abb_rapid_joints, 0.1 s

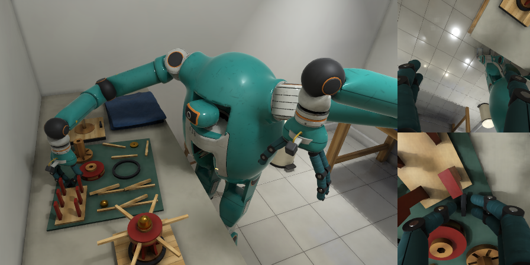R joints 52 55 -42 83 -114 91 -91, 510 -337 37, 4 -4 -100, 52 -85 5, 21, tips 0 -20 145, 12 19 146, -12 19 146. L joints 117 110 -79 125 -58 105 -48, 271 368 367, 0 0 -100, 0 -100 0, 126, tips 0 75 145, 12 -74 147, -12 -74 147. Torso joints 487. Base. Camera 769 502 792, -63 -53 -57, -66 75 4
T_ROB_R: MoveAbsJ [52.4,54.7,-42.3,82.9,-114.3,90.8,-90.6], vmax, fine, tool0;
T_ROB_R: g_MoveTo 21.4;
T_ROB_R: Set_thumb [0.0,-19.7,145.0];
T_ROB_R: Set_index [11.5,18.7,146.0];
T_ROB_R: Set_middle [-11.5,18.9,146.4];
T_ROB_L: MoveAbsJ [116.6,110.3,-79.3,124.5,-58.3,104.5,-47.8], vmax, fine, tool0;
T_ROB_L: g_MoveTo 126.1;
T_ROB_L: Set_thumb [0.0,75.1,145.4];
T_ROB_L: Set_index [11.5,-74.0,146.6];
T_ROB_L: Set_middle [-11.5,-74.0,146.6];
Set_torso [486.8];
Set_base [0.0,0.0,0.0];

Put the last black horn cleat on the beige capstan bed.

T_ROB_R: MoveAbsJ [51.9,54.3,-42.7,82.4,-114.8,89.8,-90.7], vmax, fine, tool0;
T_ROB_R: g_MoveTo 21.6;
T_ROB_R: Set_thumb [0.0,-19.8,145.0];
T_ROB_R: Set_index [11.5,18.5,146.0];
T_ROB_R: Set_middle [-11.5,19.0,146.3];
Set_base [0.0,0.1,0.0];
